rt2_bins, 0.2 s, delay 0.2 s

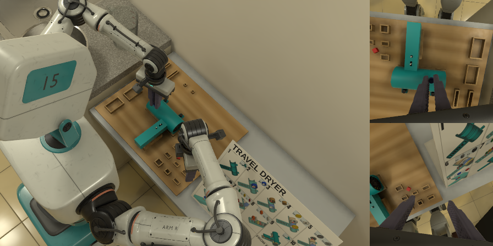R 350 -201 157, 1 0 -100, -53 -85 0, 79. L 429 72 109, -1 0 -100, -30 95 0, 12. Base. Camera 7 -468 1279, 35 31 -89, 76 -64 7

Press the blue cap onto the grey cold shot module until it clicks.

0 128 128 128 128 128 128 97 119 115 128 128 128 108 255 128 128 128
